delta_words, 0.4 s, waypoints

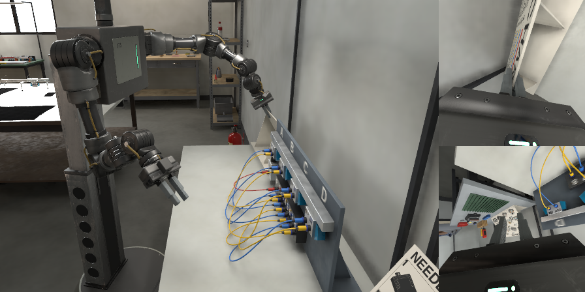R -112 471 801, 61 64 -46, 60 0 80, 24. L 270 489 1700, 50 87 5, -86 50 -8, 3. Base. Camera 731, 0 37 93, 100 0 0

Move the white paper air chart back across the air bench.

R left 2 tipaway 0 L left 131 up 45 near 33 tipnear 1 ccw 26 close 3 B500500500
